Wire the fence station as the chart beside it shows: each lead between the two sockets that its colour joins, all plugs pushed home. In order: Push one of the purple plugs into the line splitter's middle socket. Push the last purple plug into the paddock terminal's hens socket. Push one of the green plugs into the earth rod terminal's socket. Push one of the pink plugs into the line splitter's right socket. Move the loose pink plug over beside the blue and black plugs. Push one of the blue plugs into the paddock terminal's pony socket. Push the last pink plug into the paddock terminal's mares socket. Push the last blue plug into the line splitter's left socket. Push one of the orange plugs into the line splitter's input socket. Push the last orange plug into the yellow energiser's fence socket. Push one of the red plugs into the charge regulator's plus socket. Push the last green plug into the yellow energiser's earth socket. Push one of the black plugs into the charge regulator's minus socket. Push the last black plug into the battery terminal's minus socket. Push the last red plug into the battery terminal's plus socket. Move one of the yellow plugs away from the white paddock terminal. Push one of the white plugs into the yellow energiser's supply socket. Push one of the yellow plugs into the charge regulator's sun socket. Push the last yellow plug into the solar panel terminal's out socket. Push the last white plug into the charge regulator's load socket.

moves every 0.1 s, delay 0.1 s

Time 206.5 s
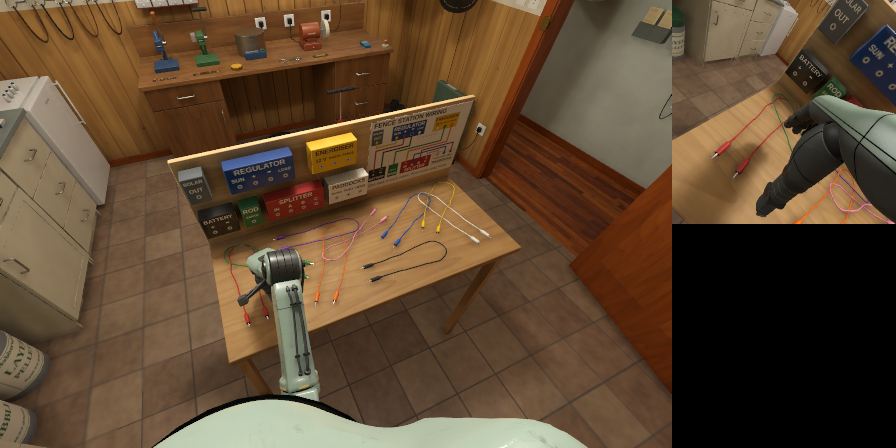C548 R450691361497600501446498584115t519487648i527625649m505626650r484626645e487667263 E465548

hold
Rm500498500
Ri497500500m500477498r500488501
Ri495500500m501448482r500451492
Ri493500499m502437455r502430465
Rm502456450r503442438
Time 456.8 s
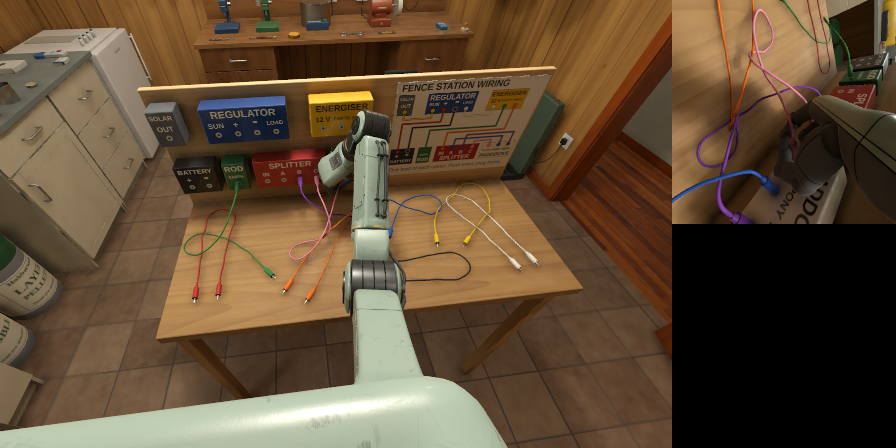C548 R510649425525580555407535491000t522549628i527560630m508554576r487552567e515621320 E583548

R501501501500500499500
R501501501
R501501500500500499500
R502501500t502506498i501495497
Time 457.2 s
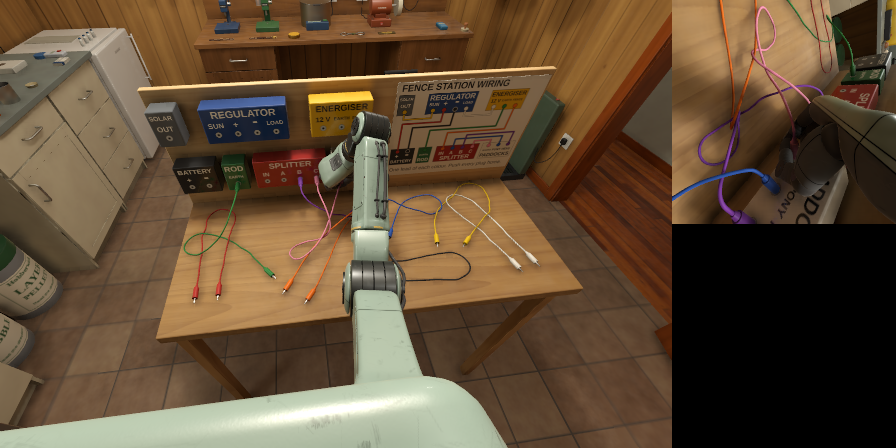C548 R511649425526579555407536491000t521549628i526560630m508554576r487552567e515621320 E583548

R501501500500500499500t502507497i501494496
R501502500500500498500i501493496
R501502500t501502499i500500499m500499503r500499503
R502502501m500499505r500498505
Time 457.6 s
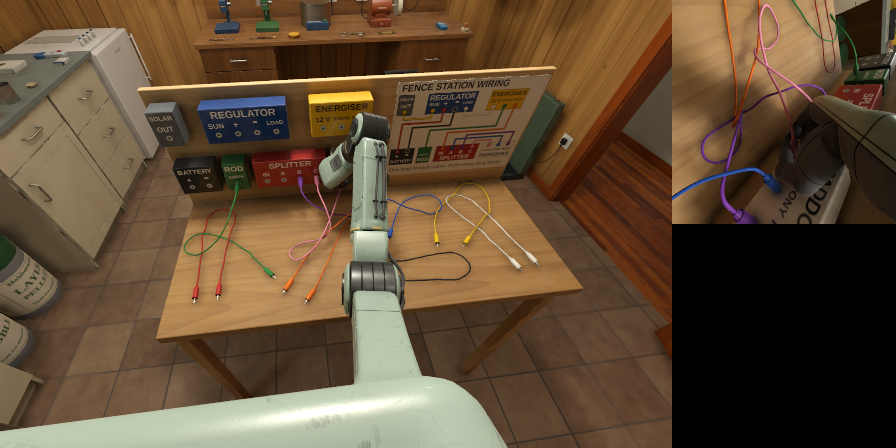C548 R511650425527579556408538491000t521549628i525560630m508554576r487552567e515621320 E583548

R502502501500501499500m500499506r500498506
Rt502504499i501496498m500500503r500499503
R500502501t502506498i501495497m500501498r500501499
Rt502506497i501494496m500500497r500501497
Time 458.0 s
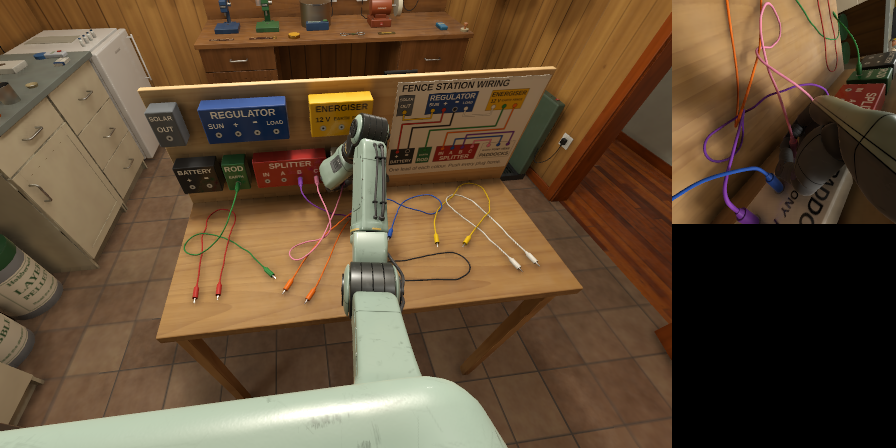C548 R512650426528578556408539492000t521550628i525562630m508553581r487550572e515622320 E583548

R501501501m500500497r500501497
Rt502506497
Rt502507496i502492495
R501500501
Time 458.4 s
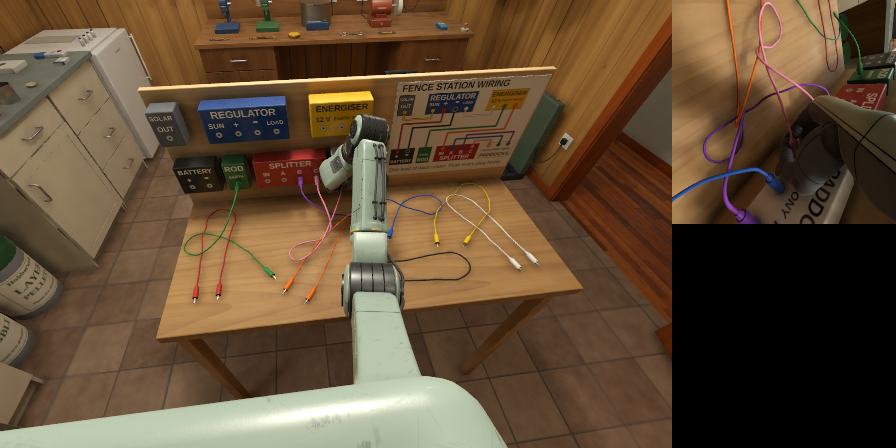C548 R512650426528578556408539491000t521550628i525562630m509553578r486551569e515622320 E583548

R500501501
R500502501t501506497i500494497
R500503502
R499503502i499495497r500500501
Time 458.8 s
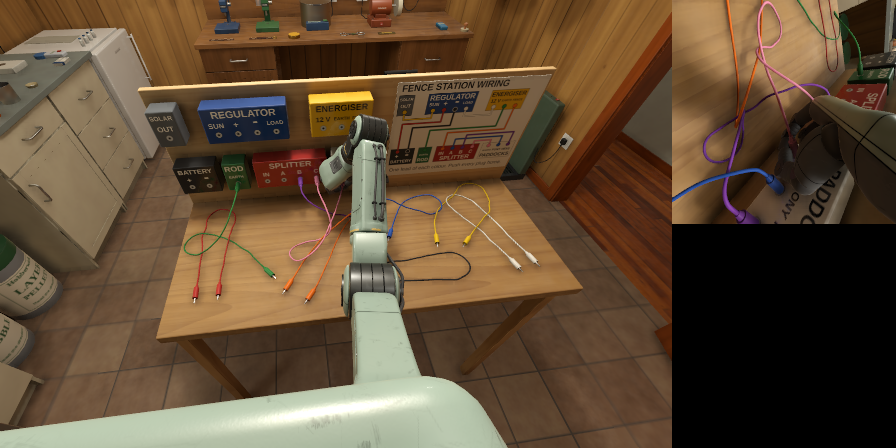C548 R512651426528578556408539492000t522550628i527561630m508553578r486551569e515622320 E583548

R498503501t501504498i500496498m500500501
R497504501m500500502r500499502
R498503501
R499501500i500497498r500500501
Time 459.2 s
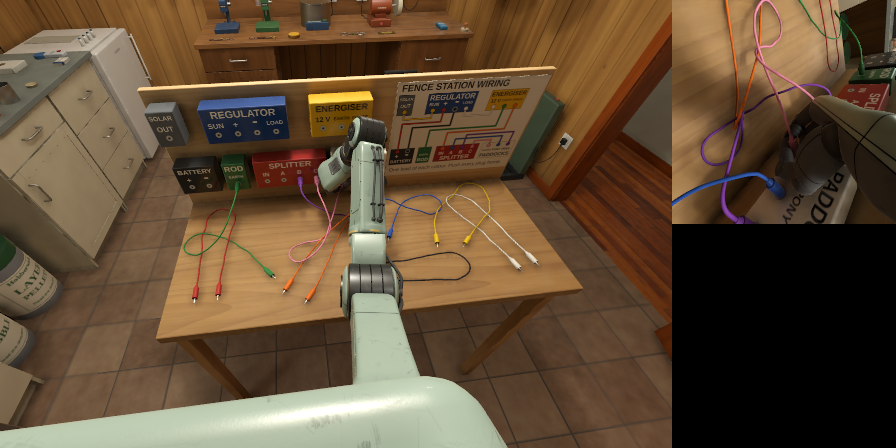C548 R510652426528578556408539492000t522550628i526561630m508553579r486550570e514622319 E583548

Rr500500501
Rt501503498
Rt501502499i500498499m500500501r500500501
Rt501501499m500500502r500500502
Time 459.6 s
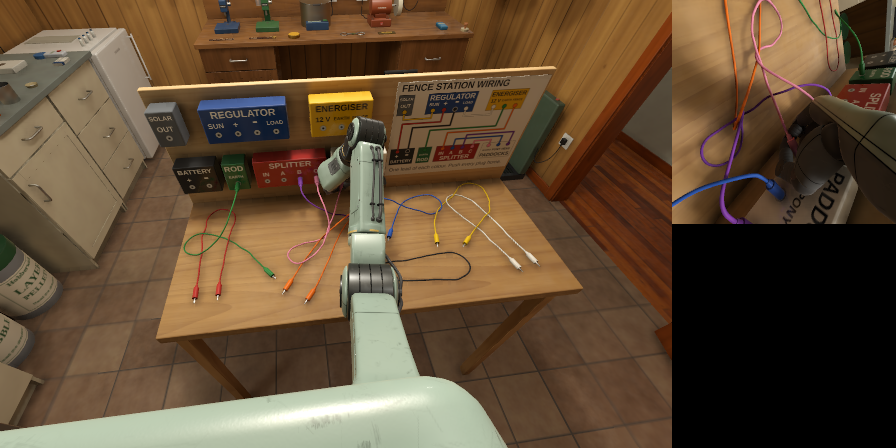C548 R510652426528578556408539492000t521550628i526561630m508553580r486550571e514622319 E583548

R501499498499500501500t501502499
R501499496498500502500t502504498i501494497m499500500r500499500
R501498493496501503500m500500497r500501497
R501497491495501504500i501495497r500501497
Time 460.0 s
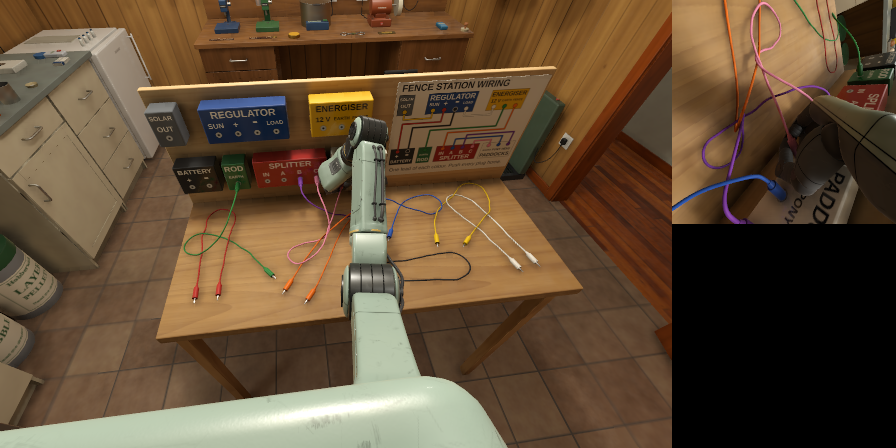C548 R510652424527580554407537491000t521550628i526561631m508553581r486550572e514622319 E583548

R502498488494502505500t501502499i500499499m500500499r500500499
R503499486493503507500m500500503r500499503
R504499486492504507500m500500504r500499504
R504499487492505506500t501503499i500497498r500500502
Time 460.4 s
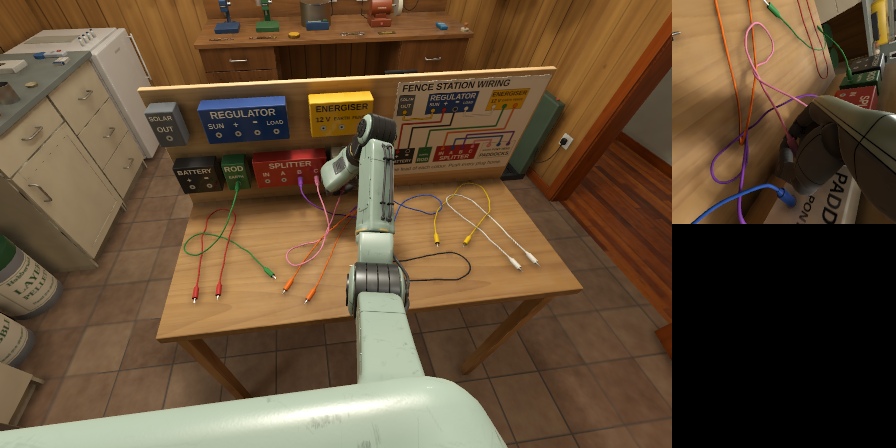C548 R511652418521587545404528492000t521549628i525561631m508553580r486550572e517622319 E583548

R504500488492506506500t501504498i501494497m500500499r500501498
R504501488492506506500m500500497
R504501487493506506500t502506497i502493496m500500496r500501497
R505501487494507506500t501502499i500499498
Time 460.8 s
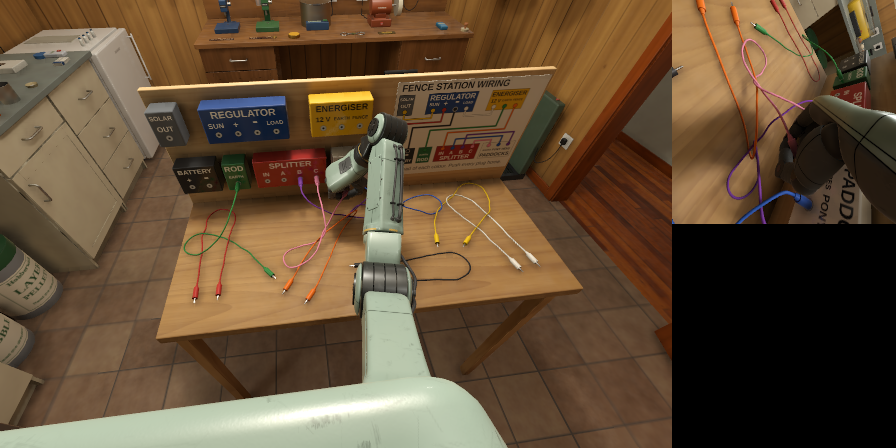C548 R512652412516593533402518498000t521549628i525561631m508553579r486551571e520622319 E583548

R505501486495508506500i500500499m500500502r500499501
R506502485496509506500i499499499m500500504r500498503
R507504485497510505500t501504499i500496498m500500503r500499502
R506505486497510505500t502505498i501495497m500500499r500501499
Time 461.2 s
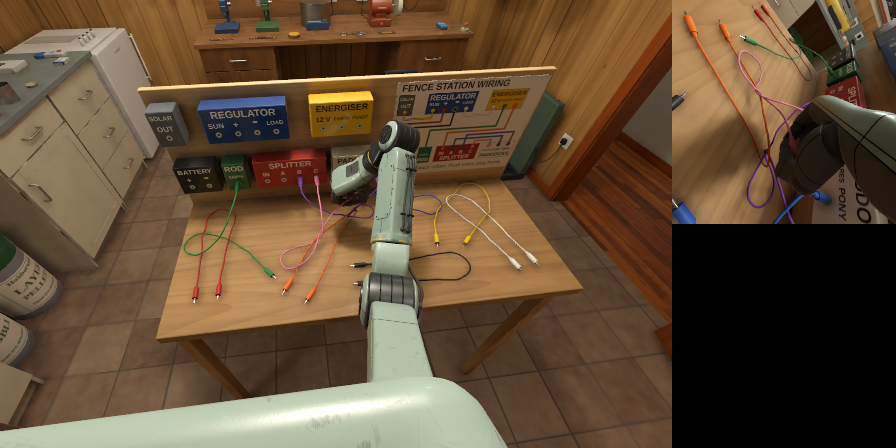C548 R514653405511596525401509510000t522550628i525562631m508553580r486549572e523626316 E583548

R506506486498510504500m500501497r500501497
R507506487498510504500r500501498
R507506488498510504500t502508496i502490494
R506506488499511503500t502509495i502489493m500500499r500501499
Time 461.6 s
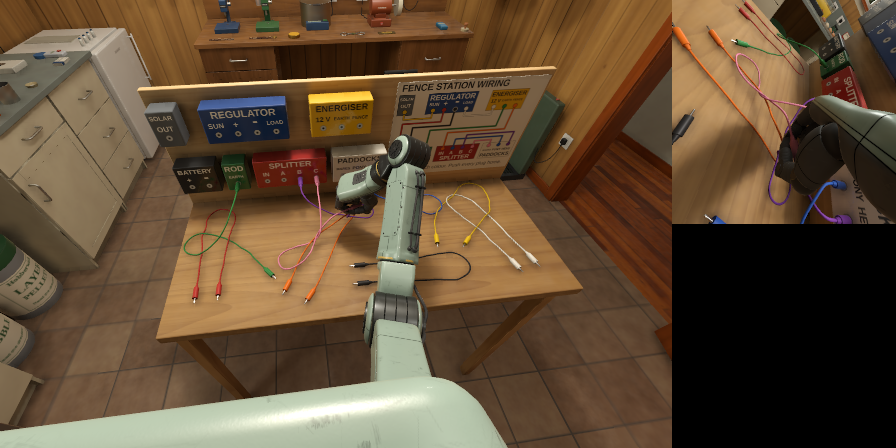C548 R516656398508598521403503525000t522550628i525562631m508554578r486551570e525633310 E583548

R506506488499511503500m500500499r500501498
R506506489499511503500m500500499
R506506490499511502500m500500499
R506507491500511502500
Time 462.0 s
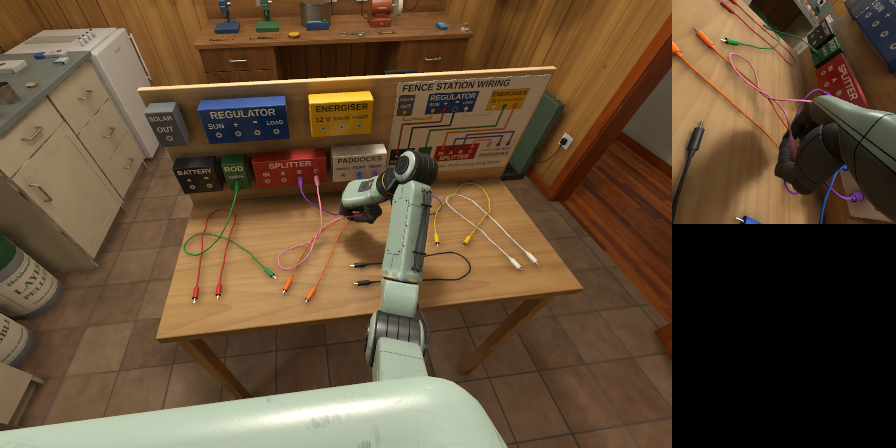C548 R519659393507598518409499541000t522550628i526561630m508554577r486552568e526640303 E583548

R506507492500510501500
R505507492500511501500
R505507492500511501500
R505506492500511500500
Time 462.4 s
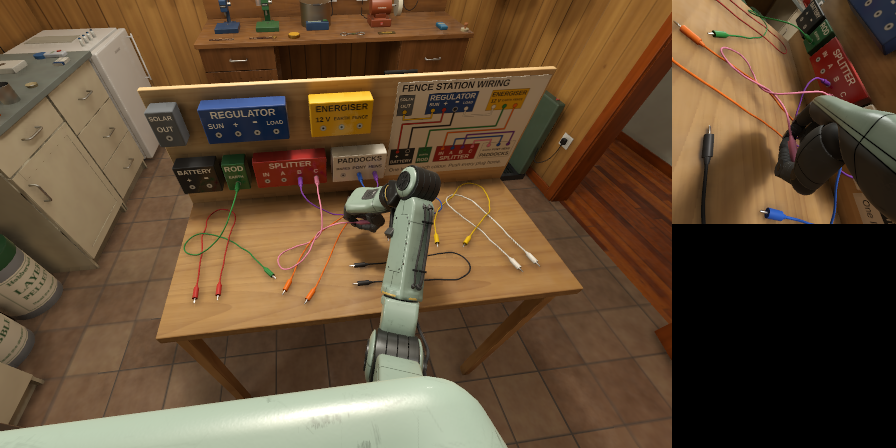C548 R521662389508598517417497556000t522550628i526561630m508554576r486552568e525645297 E583548

R505506493500511500500
R504507493500511500500
R504507494500511499500
R503507494500511499500
